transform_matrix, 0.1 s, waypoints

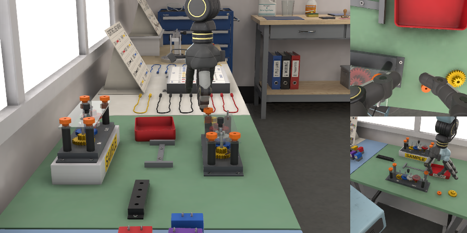R 641 -61 107, -1 1 -100, 37 -93 -1, 30, tips 0 -25 174, 30 125 157, 0 28 178, -30 125 157. Base. Camera 284 1317 462, 29 -92 -27, -95 -30 -1
matrix: 0.931 0.366 -0.005 0.641 0.366 -0.931 0.007 -0.061 -0.002 -0.009 -1.000 0.107; gripper: 0.030; thumb: 0.000 -0.025 0.174; index: 0.030 0.125 0.157; middle: 0.000 0.028 0.178; ring: -0.030 0.125 0.157
base: 0.000 0.000 0.000

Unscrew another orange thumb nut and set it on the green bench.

matrix: 0.934 0.358 0.001 0.647 0.358 -0.934 0.005 -0.039 0.002 -0.005 -1.000 0.107; gripper: 0.032; thumb: 0.000 -0.028 0.175; index: 0.030 0.124 0.157; ring: -0.030 0.124 0.157
